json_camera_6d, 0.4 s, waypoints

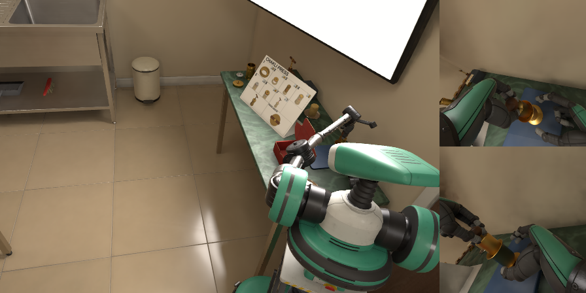R 632 31 1659, -46 -50 73, 89 -25 39, 65, tips 15 9 124, 24 89 126, 6 88 125, -10 40 65, -21 39 59. L 625 -55 1628, -9 73 68, -46 57 -67, 12, tips 15 -33 124, 24 -60 125, 7 -60 124, -10 -42 57, -22 -41 52. Base. Camera 1920, 10 -72 -68
{"right": {"position": [0.632, 0.031, 1.659], "rotation": [0.011, -0.832, -0.555, 0.887, -0.248, 0.389], "gripper": 0.065, "thumb": [0.015, 0.009, 0.124], "index": [0.024, 0.089, 0.126], "middle": [0.006, 0.088, 0.125], "ring": [-0.010, 0.040, 0.065], "little": [-0.021, 0.039, 0.059]}, "left": {"position": [0.625, -0.055, 1.628], "rotation": [0.880, 0.381, -0.283, -0.465, 0.574, -0.674], "gripper": 0.012, "thumb": [0.015, -0.033, 0.124], "index": [0.024, -0.060, 0.125], "middle": [0.007, -0.060, 0.124], "ring": [-0.010, -0.042, 0.057], "little": [-0.022, -0.041, 0.052]}, "base": [0.000, 0.000, 0.000]}

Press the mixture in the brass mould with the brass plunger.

{"right": {"position": [0.616, 0.012, 1.685], "rotation": [0.009, -0.832, -0.555, 0.882, -0.255, 0.397], "gripper": 0.070, "thumb": [0.015, 0.004, 0.124], "index": [0.023, 0.089, 0.126], "middle": [0.006, 0.089, 0.125], "ring": [-0.010, 0.040, 0.067], "little": [-0.021, 0.039, 0.059]}, "left": {"position": [0.620, -0.034, 1.647], "rotation": [0.882, 0.380, -0.279, -0.461, 0.573, -0.677], "gripper": 0.000, "thumb": [0.018, -0.053, 0.116], "index": [0.022, -0.050, 0.122], "middle": [0.006, -0.053, 0.121], "ring": [-0.010, -0.043, 0.056], "little": [-0.021, -0.041, 0.053]}, "base": [0.001, 0.000, 0.000]}
